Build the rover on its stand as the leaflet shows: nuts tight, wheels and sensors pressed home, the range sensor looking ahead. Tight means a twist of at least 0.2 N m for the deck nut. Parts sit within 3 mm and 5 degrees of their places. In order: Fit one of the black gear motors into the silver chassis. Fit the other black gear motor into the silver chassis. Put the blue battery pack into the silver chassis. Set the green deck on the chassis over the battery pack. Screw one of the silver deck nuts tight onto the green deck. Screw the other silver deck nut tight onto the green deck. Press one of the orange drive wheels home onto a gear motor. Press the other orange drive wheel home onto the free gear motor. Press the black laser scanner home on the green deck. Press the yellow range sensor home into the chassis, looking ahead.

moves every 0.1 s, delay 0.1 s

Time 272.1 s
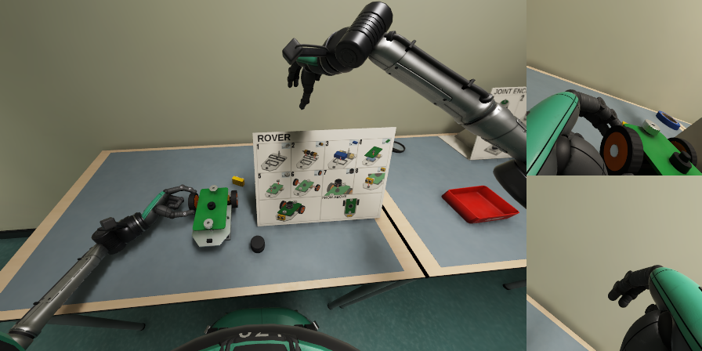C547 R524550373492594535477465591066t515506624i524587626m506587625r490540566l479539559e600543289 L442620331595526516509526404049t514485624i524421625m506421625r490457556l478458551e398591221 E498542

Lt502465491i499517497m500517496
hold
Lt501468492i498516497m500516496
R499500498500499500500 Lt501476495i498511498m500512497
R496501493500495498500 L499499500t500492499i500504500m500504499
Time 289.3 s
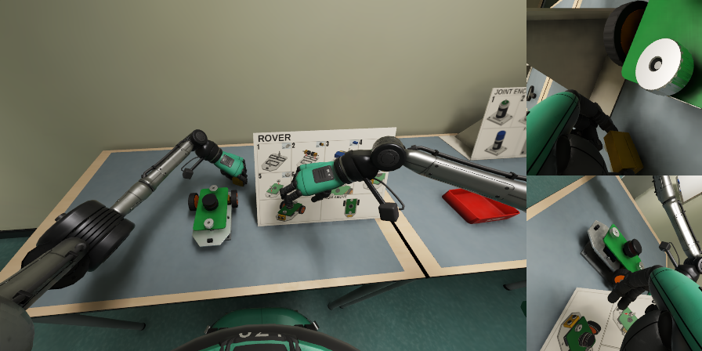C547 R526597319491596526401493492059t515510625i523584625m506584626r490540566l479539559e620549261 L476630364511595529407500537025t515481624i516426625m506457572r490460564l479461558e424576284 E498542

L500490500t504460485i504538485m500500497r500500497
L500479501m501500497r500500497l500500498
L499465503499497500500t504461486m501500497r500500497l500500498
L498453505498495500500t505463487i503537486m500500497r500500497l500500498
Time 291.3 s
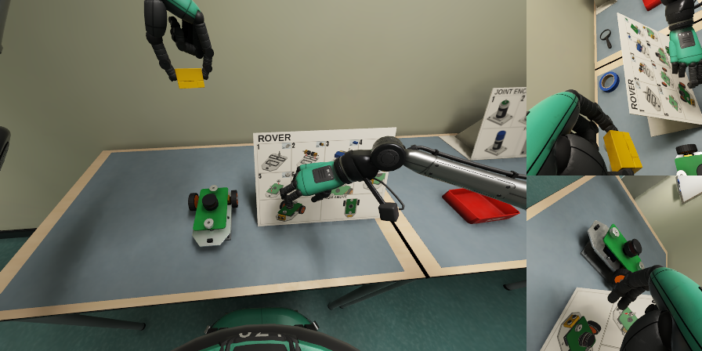C547 R526597319491596526401493492059t515510625i523584625m506584626r490540566l479539559e621548261 L466526338492599493411490456025t514480624i515426625m507455563r490457556l478458551e405533289 E498542

L503475459487470502500e484465483
L506485463487470503500e488469483
L508494469486470503500e493476487
L509501475486470504500e496479489
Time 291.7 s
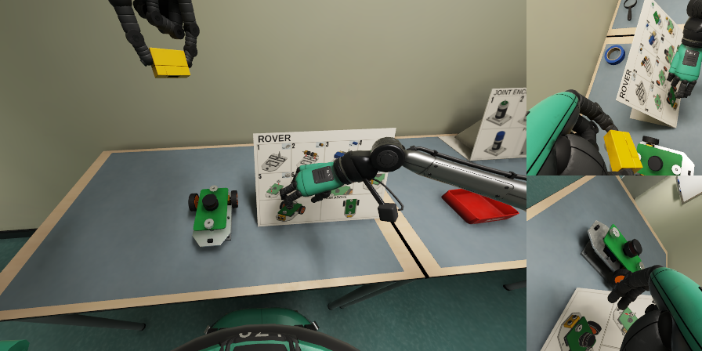C547 R526597319491596526401493492059t515510625i523584625m506584626r490540566l479539559e621548262 L467517321495596473437476427025t514480624i516426625m507455563r490457556l478458551e398518282 E498542

L510509481487469504500e499482492
L512515485488469505500t504469491i504531490e500482492
L513522488488470506500e503488497
L513527492488470507500e505494502
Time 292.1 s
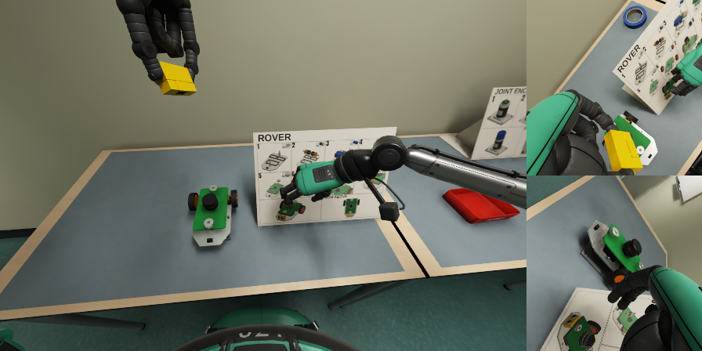C547 R526597319491596526401493492059t515510625i523584625m506584626r490540566l479539559e621548261 L472521313505589456475458413025t515480624i517426625m507455563r490457556l478458551e397510278 E498542

L513532496489470508500t504468490i502533489e508497506
L512537499489470509500t505467489e509494505
L511543500490470510500e510494505
L510547500491470511500t503468490i506532490e512499509
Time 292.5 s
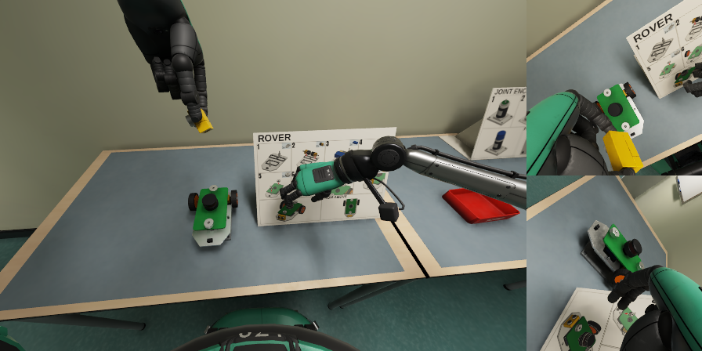C547 R526597319491596526401493492059t515510625i523584625m506584626r490540566l479539559e621548261 L477535311516583446518444419025t516480624i514426625m507455563r490457556l478458551e400508280 E498542

L508552499493470513500t501469490i505531490e513504512
L505556499494471514500t501470491i505530491e514508514
L501558497495472516500e515511515
L498558496496472517500e515510514
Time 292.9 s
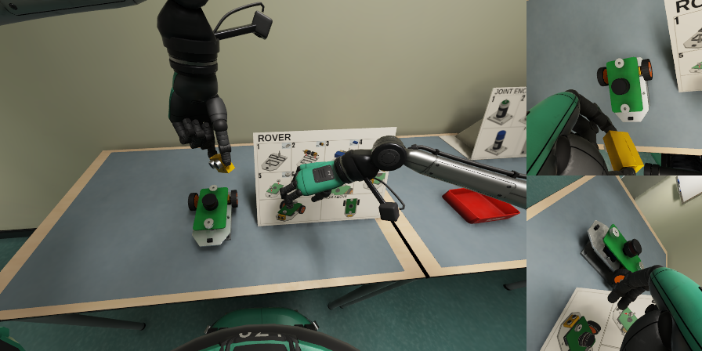C547 R526597319491596526401493492059t515510625i523584625m506584626r490540566l479539559e621548261 L480557310524581446559444442025t517480624i514426625m507455563r490457556l478458551e405509284 E498542

L493557493498472518500
L489556492500473519500t501470491
L485554489502474520500e516502509
L481551488504475521500e517499508
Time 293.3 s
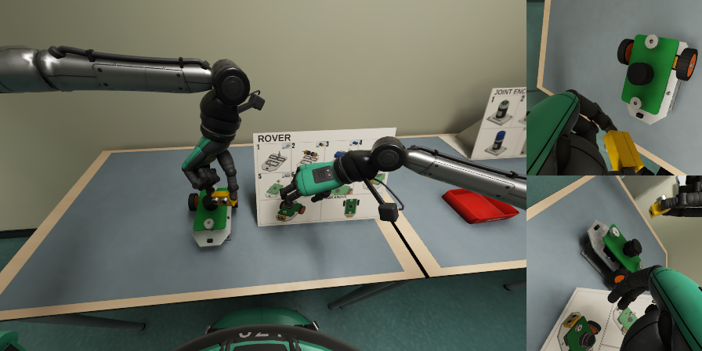C547 R526597319491596526401493492059t515510625i523584625m506584626r490540566l479539559e621548261 L477581308521586453588463472025t516480624i515426625m507455563r490457556l478458551e411514290 E498542

L477546488506477521500e516503508
L475541488507480521500
L478530490506484517500
L484520492505489512500
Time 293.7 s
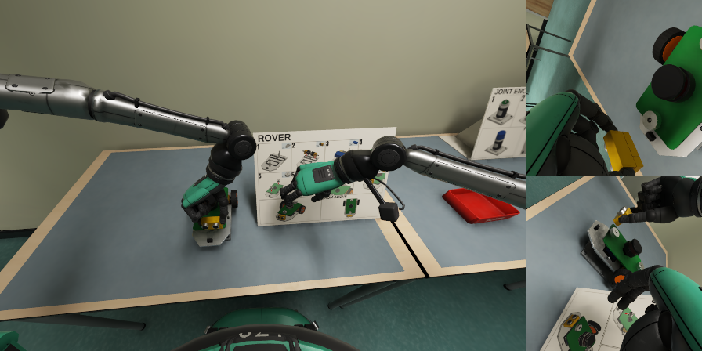C547 R526597319491596526401493492059t515510625i523584625m506584626r490540566l479539559e621548261 L467600303507594466600492500025t516480624i515426625m507455563r490457556l478458551e417515293 E498542

L491509496503494506500
L497503498
hold
hold
hold
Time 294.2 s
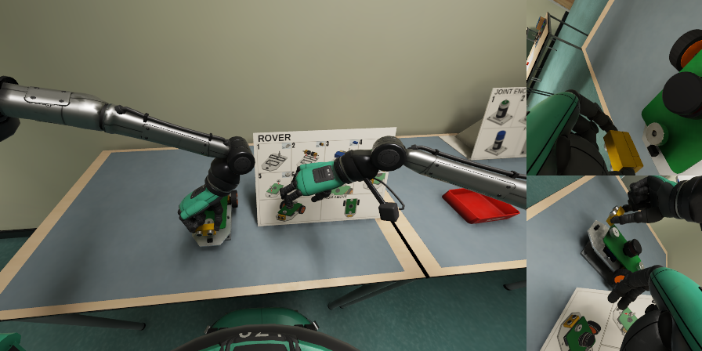C547 R526597319491596526401493492059t515510625i523584625m506584626r490540566l479539559e621548261 L464604302503595469600500508025t516480624i515426625m507455563r490457556l478458551e419517294 E498542

hold
L499510500
L498521500499501501500
L498524499
L500520500
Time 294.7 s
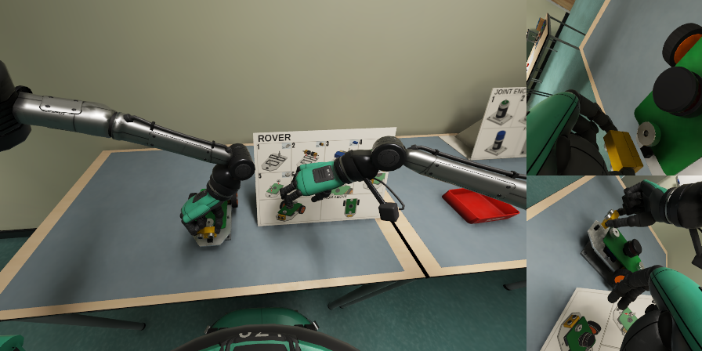C547 R526597319491596526401493492059t515510625i523584625m506584626r490540566l479539559e621548261 L463609301502595468600501507025t516480624i515426625m507455563r490457556l478458551e419519295 E498542

L500511500
Lt500470491
hold
hold
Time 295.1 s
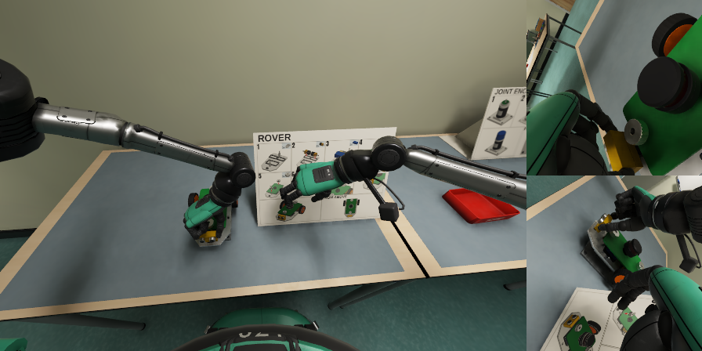C547 R526597319491596526401493492059t515510625i523584625m506584626r490540566l479539559e621548261 L463613301502595468600501507025t515480624i515426625m507455563r490457556l478458551e421523296 E498542

L500502500
L500504500
L500505500t503471492
L500505500
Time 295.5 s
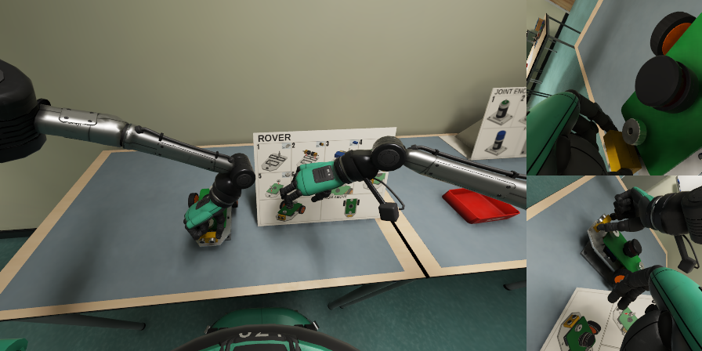C547 R526597319491596526401493492059t515510625i523584625m506584626r490540566l479539559e621548261 L463614301502595468600501507025t513480624i515425625m507455563r490457556l478458551e421523296 E498542

hold
hold
hold
L500504499
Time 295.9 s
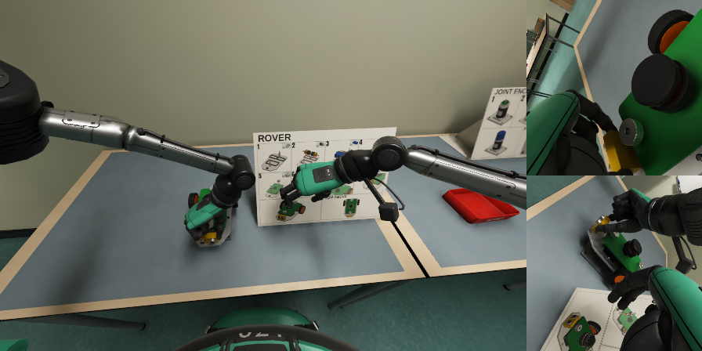C547 R526597319491596526401493492059t515510625i523584625m506584626r490540566l479539559e621548261 L463615301502595468600501507025t513480624i515426625m507455563r490457556l478458551e421524296 E498542

L500507500
L500509500t504471492
L500508500
L500511499t505470491i505531490
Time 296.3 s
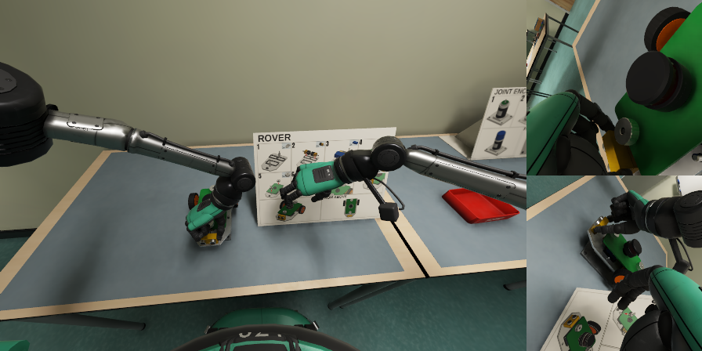C547 R526597319491596526401493492059t515510625i523584625m506584626r490540566l479539559e620548262 L463617302501595468600501507025t513480624i514426625m507455563r490457556l478458551e421525297 E498542

L500513499
L500512500t505468490i505533489
Lt505466489i505535488
Lt506465488i506537487
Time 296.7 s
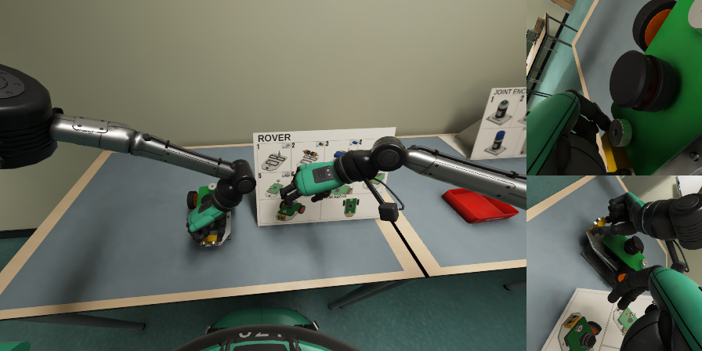C547 R526597319491596527401493492059t515510625i523584625m506584626r490540566l479539559e620548262 L463618302501595468600501507024t512479624i514425625m507455563r490457556l478458551e422526297 E498542

hold
L499508501500501499500i506536487
L499504502t506464487i501539485
L499501502t506463487
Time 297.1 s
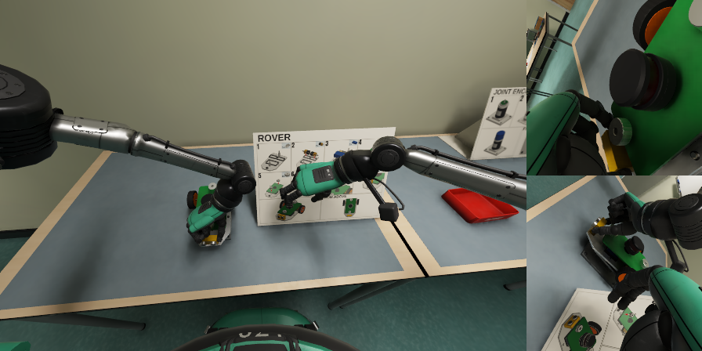C547 R526597319491596527401493492059t515510625i523584625m506584626r490540566l479539559e620548262 L463619302502595468600501507024t512479624i517425625m507455563r490457556l478458551e422526298 E498542

L499497500
L500496499
hold
Lt505465488i504537487
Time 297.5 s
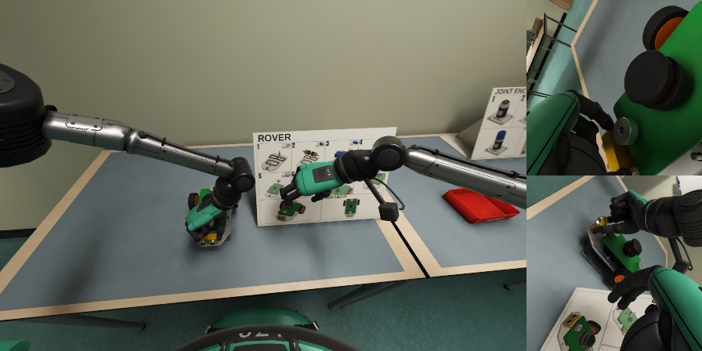C547 R526597319491596526401493492059t515510625i523584625m506584626r490540566l479539559e621548261 L463617301502595468600500506024t513479624i516425625m507455563r490457556l478458551e421525296 E498542

hold
Lt505466489i504535488
Lt504467490
L500497500t504468490i502534488e502495500
L500497502t502464488i498537486
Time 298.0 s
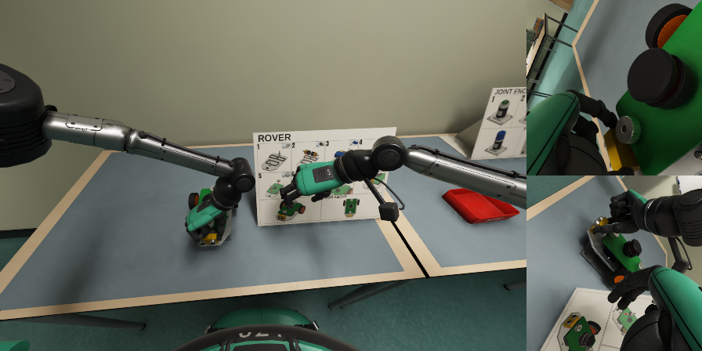C547 R526597319491596527401493492059t515510625i523584625m506584626r490540566l479539559e621548262 L463617301502595468600500507024t516479624i522425626m507455563r490457556l478458551e421525297 E498542

Lt502462486i499539484
L500498501
Li501539485
Lt504464487i503538485
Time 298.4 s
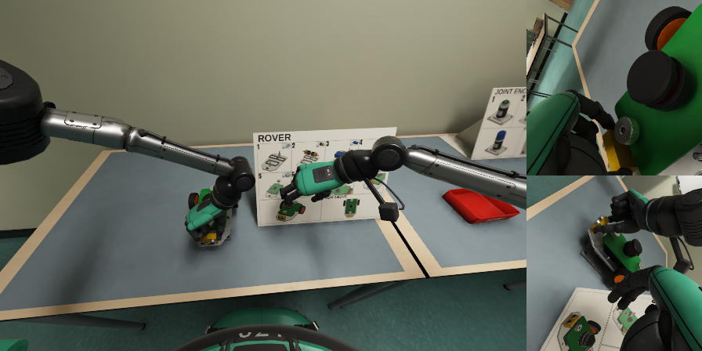C547 R526597319491596526401493492059t515510625i523584625m506584626r490540566l479539559e621548261 L463616301502595468600500506024t513479624i517425626m507455563r490457556l478458551e421524296 E498542

Lt503473492i502529491
L500502500t501490498i500510498
L500505500499500500500t500501500i500499500
L500504499500500500500t500501500i500499500
L500501499502500501500t500502500i500499500
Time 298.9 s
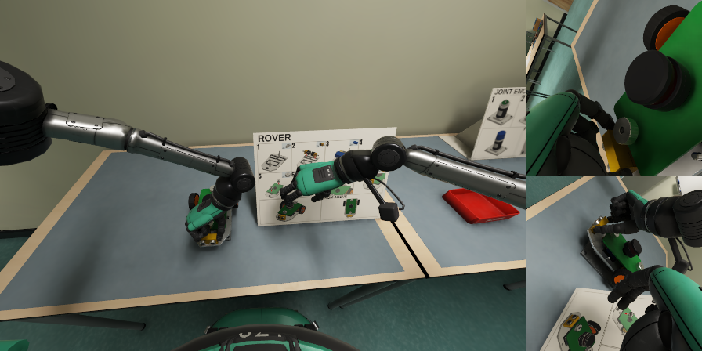C547 R526597319491596526401493492059t515510625i523584625m506584626r490540566l479539559e621548261 L463617301502595468600500506026t513480624i517424626m507455563r490457556l478458551e422525296 E498542

L500501500501500501500i501499500
L500499500499500500500t500506500i500495500m500500502r500501501l500501501
L500491500t501509500i499491500m500501506r500501502l500501504
L499480500501500500500t502507501i498494500m500502507r500502506l500501503
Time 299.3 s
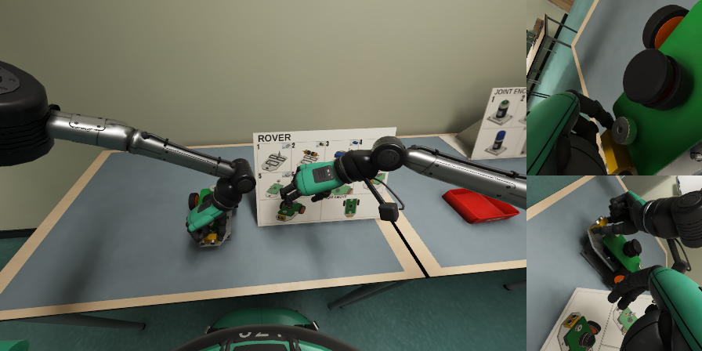C547 R526597319491596526401493492059t515510625i523584625m506584626r490540566l479539559e621548261 L463618301501595468600500506030t513483624i517421626m507455563r490457556l478459551e422525297 E498542

L498466502504500500500i499499500m500501507r500501504l501501505
L498454505508500500500i499502500m500500505r500501507l501501504
L496443508513500499500m500499504l501501504e485463483
L495436510517500499500t501499500r500501503l500500502e486452476
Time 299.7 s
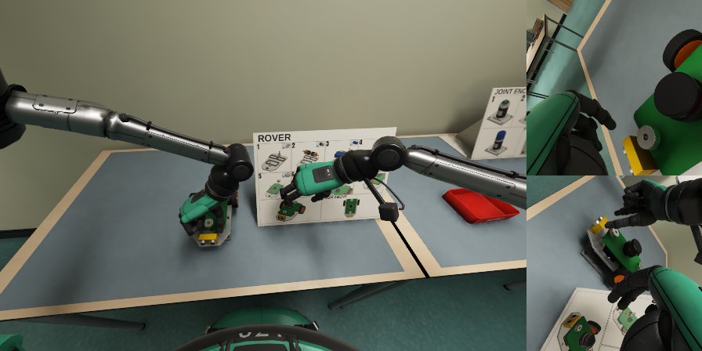C547 R526597319491596526401493492059t515510625i523584625m506584626r490540566l479539559e621548261 L462605303502596474600500506039t514490625i516416626m507457572r490459562l479461557e418517294 E498542

L494433511518500499500r500500501l500500501e488450471
L493434513519499500500e491450466
L492436517519499500500e492455464
L490440523519500500500e491468468
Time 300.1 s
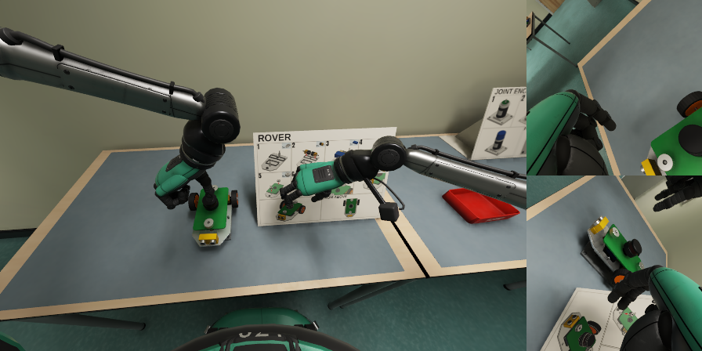C547 R526597319491596526401493492059t515510625i523584625m506584626r490540566l479539559e621548261 L460578309503600499600497506039t515490625i515416626m507456574r490460566l479461559e412497282 E498542

L487448532517500500500e490482477
L484460540514500501500e492492486
L480478549510499502500e498500498
L479495554507499502500e502507508
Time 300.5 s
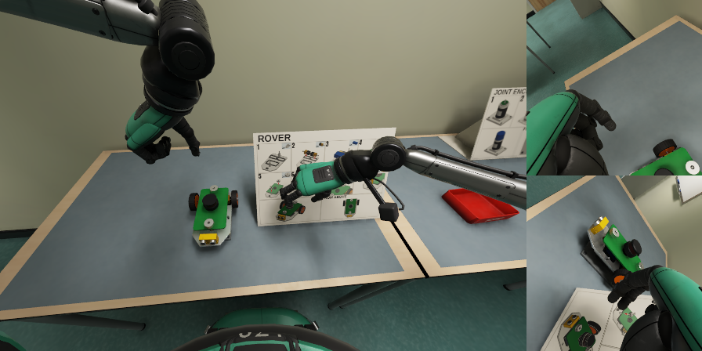C547 R526597319491596526401493492059t515510625i523584625m506584626r490540566l479539559e621548262 L455556322504597523600495505039t515490625i515416626m507456574r490460566l479461559e408488272 E498542

L481512550504500502500e502515516
L486527539503500502500
L491542523
L496550510
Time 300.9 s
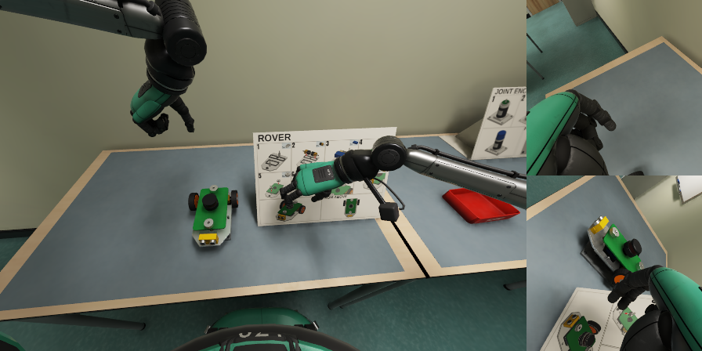C547 R526597319491596526401493492059t515510625i523584625m506584626r490540566l479539559e621548261 L447559341501596529600497506039t515490625i515416626m507456574r490460566l479461559e409493276 E498542

L499546502
L500535500
L501519499
hold
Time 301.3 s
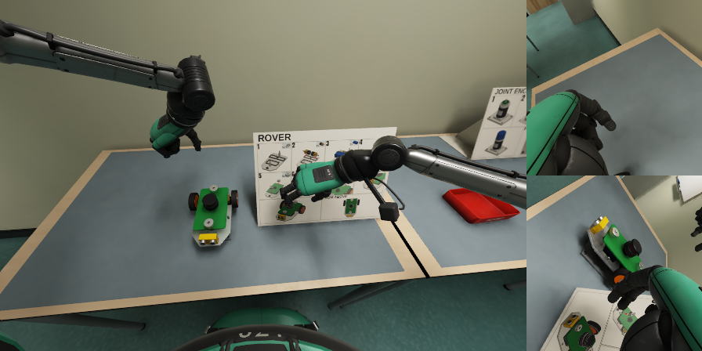C547 R526597319491596526401493492059t515510625i523584625m506584626r490540566l479539559e621548261 L446576344500595530600498506039t515490625i515416626m507456574r490460566l479461559e410500282 E498542

hold
L500500500
Le501497499
hold
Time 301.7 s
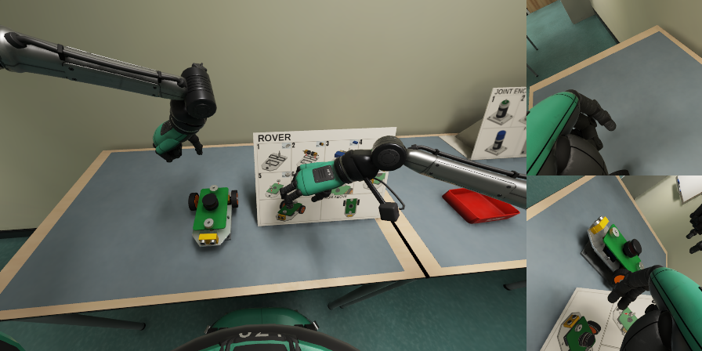C547 R526597319491596526401493492059t515510625i523584625m506584626r490540566l479539559e621548261 L446578344500595530600498506039t515490625i515416626m507456574r490460566l479461559e410501283 E498542

L500499500
hold
hold
hold
